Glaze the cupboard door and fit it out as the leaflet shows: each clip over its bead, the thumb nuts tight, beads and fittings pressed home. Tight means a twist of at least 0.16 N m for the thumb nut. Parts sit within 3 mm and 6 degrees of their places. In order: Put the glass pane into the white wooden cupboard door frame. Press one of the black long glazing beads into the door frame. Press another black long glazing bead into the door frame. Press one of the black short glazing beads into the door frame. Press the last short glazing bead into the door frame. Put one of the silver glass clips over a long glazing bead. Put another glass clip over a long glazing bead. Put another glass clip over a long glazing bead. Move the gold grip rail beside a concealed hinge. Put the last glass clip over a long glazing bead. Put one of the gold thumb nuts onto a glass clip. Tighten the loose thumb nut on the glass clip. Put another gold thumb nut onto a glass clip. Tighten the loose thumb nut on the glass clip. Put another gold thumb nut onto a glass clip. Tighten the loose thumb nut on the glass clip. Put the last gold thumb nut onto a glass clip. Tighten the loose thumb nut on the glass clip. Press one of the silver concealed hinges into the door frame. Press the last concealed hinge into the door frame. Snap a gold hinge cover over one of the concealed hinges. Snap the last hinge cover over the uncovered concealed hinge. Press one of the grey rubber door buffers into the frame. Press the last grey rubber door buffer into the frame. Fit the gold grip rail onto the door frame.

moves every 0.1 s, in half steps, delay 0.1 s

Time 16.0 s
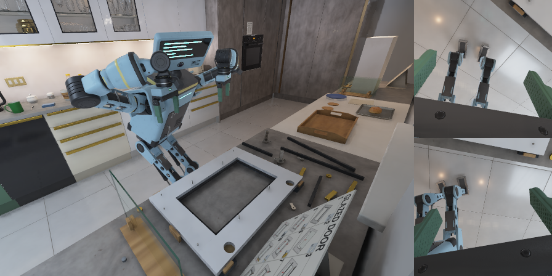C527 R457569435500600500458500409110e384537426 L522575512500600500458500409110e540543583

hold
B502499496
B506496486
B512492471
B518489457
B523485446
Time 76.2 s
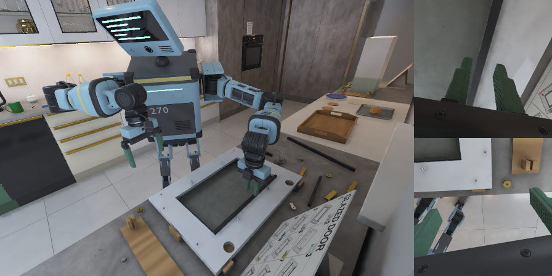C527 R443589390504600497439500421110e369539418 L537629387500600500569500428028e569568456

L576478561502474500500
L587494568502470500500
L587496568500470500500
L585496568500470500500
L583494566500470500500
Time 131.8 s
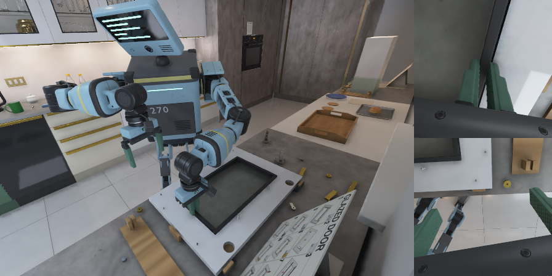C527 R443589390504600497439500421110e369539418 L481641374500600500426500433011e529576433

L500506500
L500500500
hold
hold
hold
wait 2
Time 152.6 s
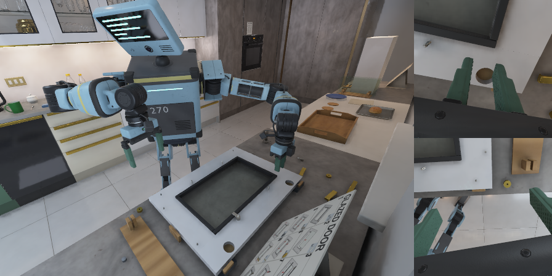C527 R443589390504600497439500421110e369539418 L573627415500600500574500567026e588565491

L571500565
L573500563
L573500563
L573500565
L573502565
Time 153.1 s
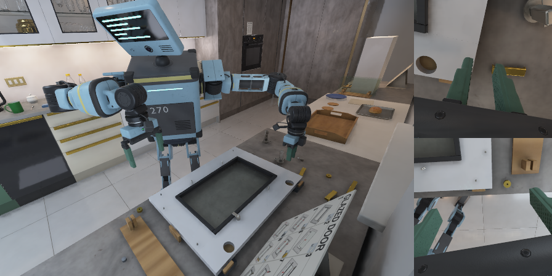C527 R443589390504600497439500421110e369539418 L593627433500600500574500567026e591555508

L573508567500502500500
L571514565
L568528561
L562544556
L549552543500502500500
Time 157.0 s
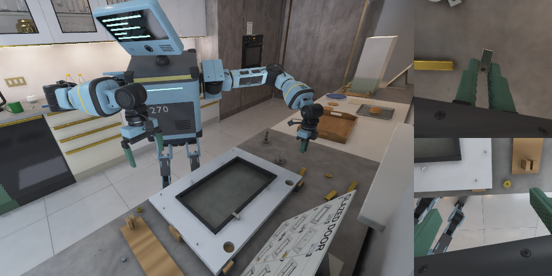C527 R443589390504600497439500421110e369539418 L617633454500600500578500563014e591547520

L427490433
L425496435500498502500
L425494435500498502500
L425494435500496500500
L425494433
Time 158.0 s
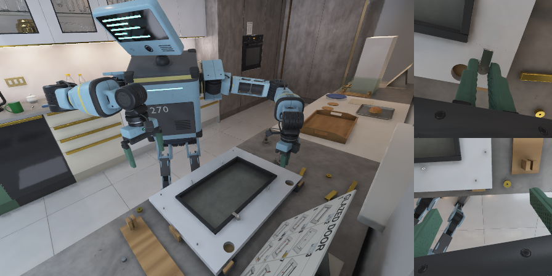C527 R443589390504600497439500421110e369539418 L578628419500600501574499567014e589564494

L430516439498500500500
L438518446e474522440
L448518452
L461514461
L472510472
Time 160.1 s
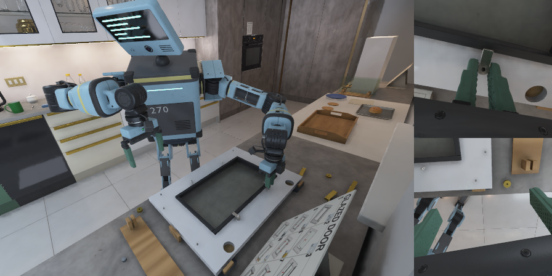C527 R443589390504600497439500421110e369539418 L557636398500600500574500567014e579574472

L502512500
L502512500
L502512500
L502512500
L502512500
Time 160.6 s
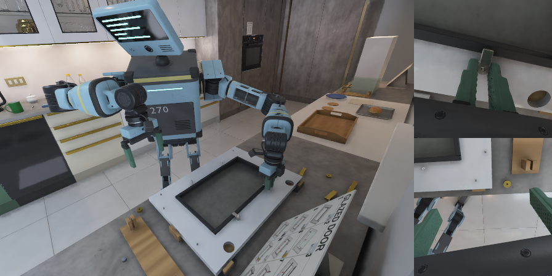C527 R443589390504600497439500421110e369539418 L557638398500600500574500567014e578575472

L502510500
L502506500
L500500500
L502500500
hold
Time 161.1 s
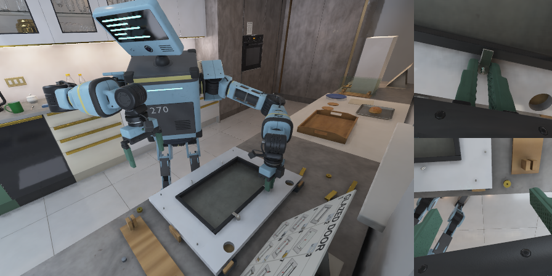C527 R443589390504600497439500421110e369539418 L557640398500600500574500567014e578576472

hold
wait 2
L502500500500500500515
L502500500500500500512
hold
hold
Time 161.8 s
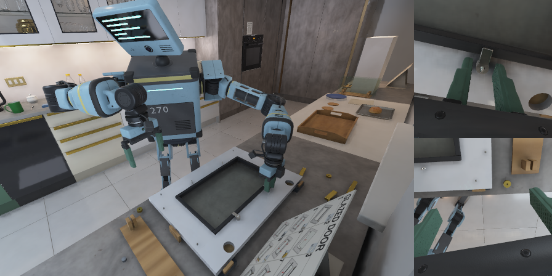C527 R443589390504600497439500421110e369539418 L558640398500600500574500567026e578576472

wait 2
L500476500
L506454496498498502500
L527454478493490511500
L550472464489482517500
L561488458487478521500
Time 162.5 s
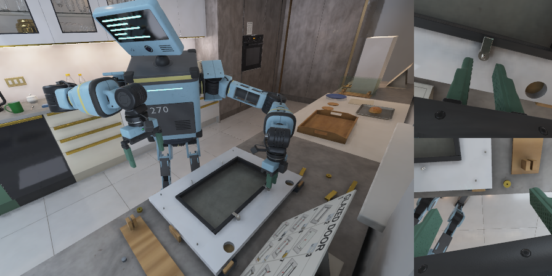C527 R443589390504600497439500421110e369539418 L560633396497600498572504570026e579573472

L563496453486478523500
L561502454484478523500
L559504454485478521500
L555506458487480519500
L546506467489484515500
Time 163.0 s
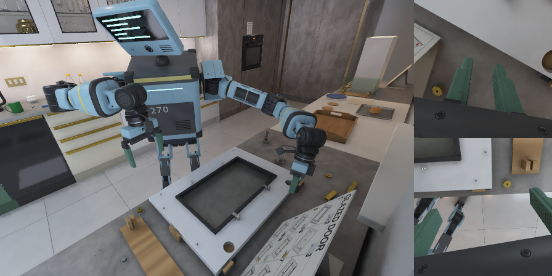C527 R443589390504600497439500421110e369539418 L576632384478596483553526581026e577574470

L534504474491488511500
L523502480493492509500
L513500489496494504500
L508500495498496502500
hold
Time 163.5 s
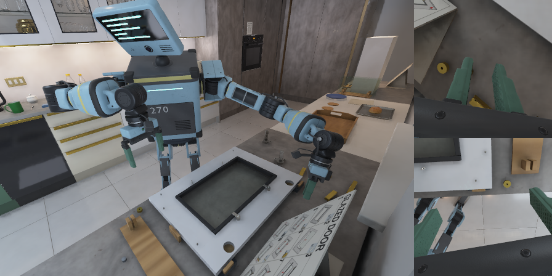C527 R443589390504600497439500421110e369539418 L585633378471592473541537583026e574575464

hold
hold
R501510508498498496460 L501498512500508496500
R501520516495496490460 L498496528501516492500
R502528522491494487460 L497496542503524488500
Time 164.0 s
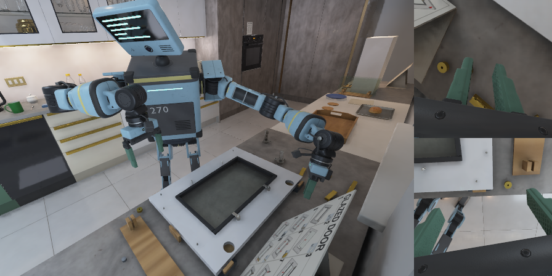C527 R443590391506600496440500420096e368539418 L585632379471592474544537582026e574575465

R504534526489494485460 L493494547503528486500
R504538528489492483466 L493494549503530486500
R504538528491492481500 L495496548503530484500
R502536528491492481500 L495496548503530484500
R502538530489492483500 L496496550503530486500
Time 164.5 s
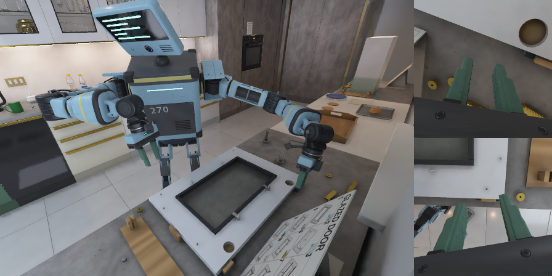C527 R444599398522597487445502416040e358546420 L584631392479596483569527568026e581573476

R502536530489494483500 L497496548503530486500
R504536528491494483500 L498498550503532486500
R504538528491492483500 L494498551503532488500
R504538528489492483500 L491498549501532490500
R502536526489492481500 L487502547501534492500
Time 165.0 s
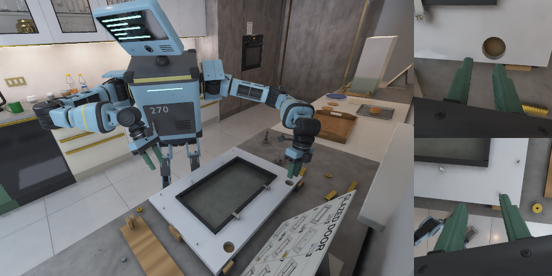C527 R445610405538590480451501413040e348555423 L582630405488599490588515545026e586569487

R502536526491492481500 L483502547502534494500
R500534526491492483500 L479504548502534496500
R500534524491492483500 L481504545500534496500
R500534524491492481500 L481506547500534496500
R500534526491492481500 L481506547502534498500
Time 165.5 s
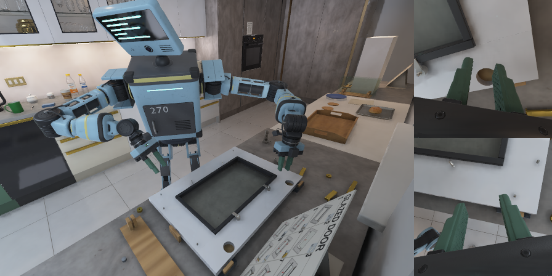C527 R446619412555580476458501409040e340566429 L577631418491599493598510515026e589564497

R500532526493494480500 L481506545502534498500
R502532524493494480500 L483504545500534496500
R502530522493492480500 L481504545500532496500
R502530522493492482500 L481504545500532498500
R501532520493492482500 L481504545502534498500
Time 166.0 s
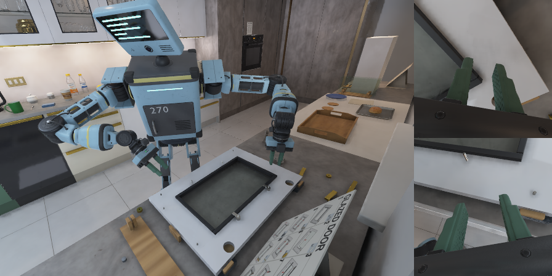C527 R446628419570567474465501407040e332577438 L572633431493600496598506483026e591559505

R502532522493492480500 L481504545502534496500
R500532522495492480500 L481504545500534496500
R500530522495492480500 L481502547500534498500
R500530522493492480500 L481502547502534498500
R498530522493492480500 L479504546502534496500
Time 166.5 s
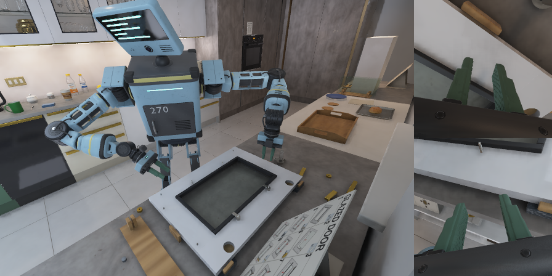C527 R446636425582552477472501404040e327587447 L567633443495600498588503453026e591552512

R497526518495494482500e491536541 L479506546500534496500
R497522512495494486500e494530534 L481504543500534496500
R499518510497496488500 L483504547502534498500
R498514506497498492500 L481508549502534498500
R498508504498498496500 L482512553500534498500e496480526
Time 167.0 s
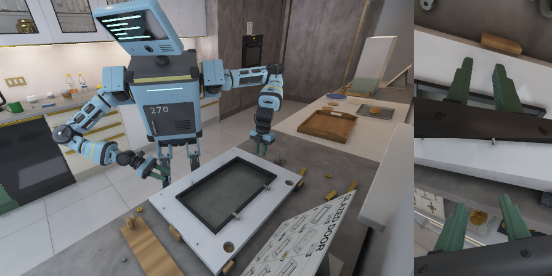C527 R445642429590539479477500403040e325595457 L562635456499600500569501427026e591546518

R500502502 L482516555500534498500
R500502502500500498500 L484520557500532498500
L482526561500532500500
L484524553500530500500
L485524547500526500500
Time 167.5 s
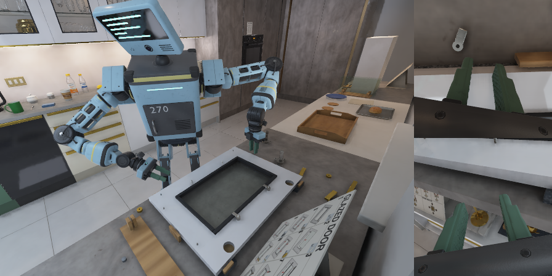C527 R445643429591537479478500402040e325596458 L557640471500600499543499410026e589540524

L490520535500518500500
L494512525500514500500
L497506516502508500500
L497504510502504500500
L498502504500502500500
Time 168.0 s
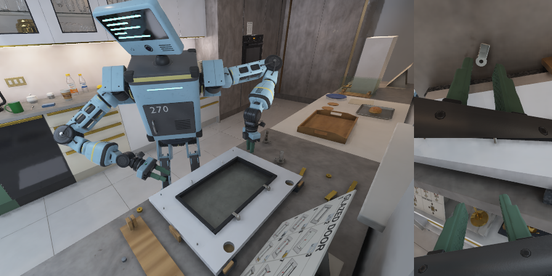C527 R445643429590537479478500402040e325596458 L555644478500600500530500405026e589537525

hold
hold
L500510500
L498518500
L498526500
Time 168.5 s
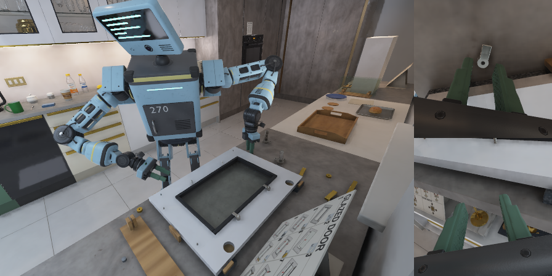C527 R445643429590537479478500402040e325596458 L555645479500600500530500404026e589538525

L500526500
L500520500500500502500
L500512500
hold
hold
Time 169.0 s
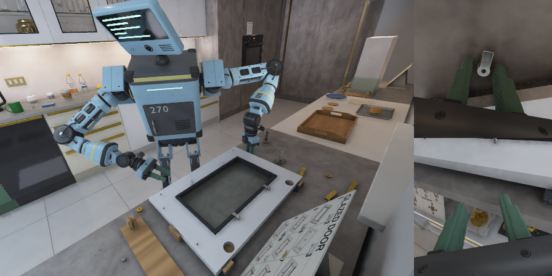C527 R445643429590537479478500402040e325596458 L555650479499600500530500404026e590542522

hold
L500500500500500500494
hold
hold
L500500500500500500494
hold
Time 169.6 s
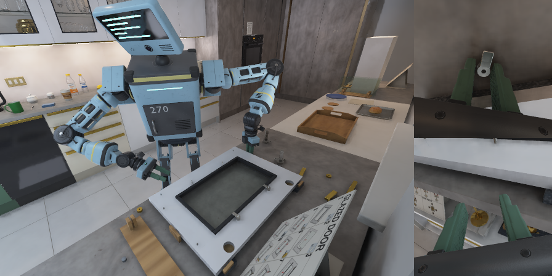C527 R445643429590537479478500402040e325596458 L555650479499600500530500404020e590542522

L500500500500500500495
hold
L500500500500500500495
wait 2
R494500494500498500500 L504476496500502500500
R487500487 L507450489500506500500
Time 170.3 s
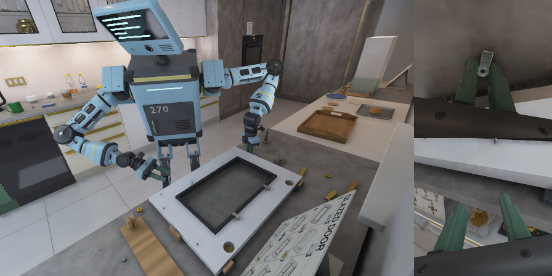C527 R445643429590537479478500402040e325596458 L555650479499600500530500404014e590542522

R479500481500496500500 L500436478500514500500
R475500480500494500500 L491438465500524500500
R474500476500494500500 L483452455500530500500
R476500476 L474470450502532500500
R476500478500496500500 L470484448500532500500
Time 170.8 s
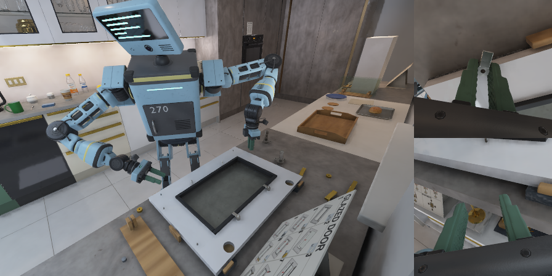C527 R440643425591537483482500402040e323588453 L554636472499600500514500401014e589537525

R477500480500494500500 L468490450500532500500
R474500478500494500500 L469494452500532500500
R476498478500494500500 L469494452500532500500
R478500479 L465494454498532500500
R483500483500496500500 L459496461498534500500
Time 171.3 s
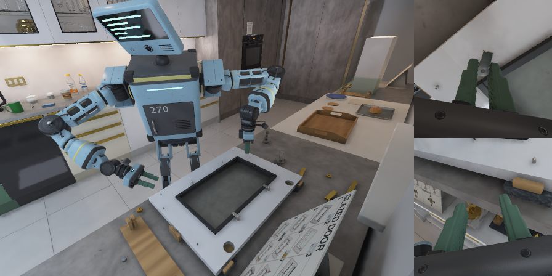C527 R433643418592537487486500401040e323578447 L545633458499600500483500401014e591551514

R487502489e505478482 L452500469500534500500
R491500491500498500500e505480484 L446504476500532500500
Re501490492 L441504482500532500500
R498498496 L439500488500534500500
R498500500 L437502490500534500500e480550443
